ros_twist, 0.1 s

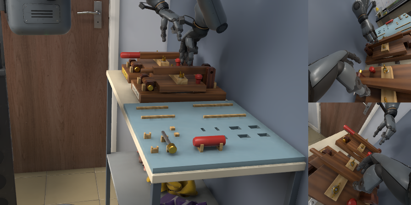R 590 -15 938, -6 -8 -100, 18 98 -8, 35, tips 17 21 124, 26 73 125, 6 72 124, -13 40 67. L 652 234 979, 8 -19 -98, -38 90 -21, 56, tips 17 3 124, 28 -95 125, 6 -44 75, -13 -41 66. Base. Camera -91 -1167 1246, 41 85 -34, 91 -41 6

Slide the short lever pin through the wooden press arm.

right_twist: {linear: {x: 0.002, y: -0.001, z: 0.020}, angular: {x: 0.00, y: 0.00, z: 0.00}}
right_gripper: {position: 0.035}
right_thumb: {thumb_x: 0.000, thumb_y: 0.000, thumb_z: 0.000}
right_index: {index_x: 0.000, index_y: 0.000, index_z: 0.000}
right_middle: {middle_x: 0.000, middle_y: 0.000, middle_z: 0.000}
right_ring: {ring_x: 0.000, ring_y: 0.000, ring_z: 0.000}
left_twist: {linear: {x: 0.003, y: 0.002, z: -0.008}, angular: {x: 0.00, y: 0.00, z: 0.00}}
left_gripper: {position: 0.056}
left_thumb: {thumb_x: 0.000, thumb_y: 0.000, thumb_z: 0.000}
left_index: {index_x: 0.000, index_y: 0.000, index_z: 0.000}
left_middle: {middle_x: 0.000, middle_y: 0.000, middle_z: 0.000}
left_ring: {ring_x: 0.000, ring_y: 0.000, ring_z: 0.000}
cmd_vel: {linear: {x: 0.000, y: 0.000}, angular: {z: 0.00}}
